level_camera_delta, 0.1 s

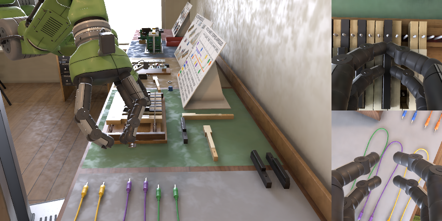R -77 225 393, 23 85 -47, -90 0 -44, 17, tips 19 -16 147, 18 16 146, -18 16 146, -18 -16 147. L -80 419 964, 46 89 1, 2 0 -100, 0, tips 18 4 145, 18 -5 145, -18 -9 147, -18 12 147. Base. Camera 486, 0 42 91, 100 0 0

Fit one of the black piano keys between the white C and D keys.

R500500500500500500501t500500500i500500500m500500500r500500500 L500500500500500500509t500511502i500490502m500493500r500504500
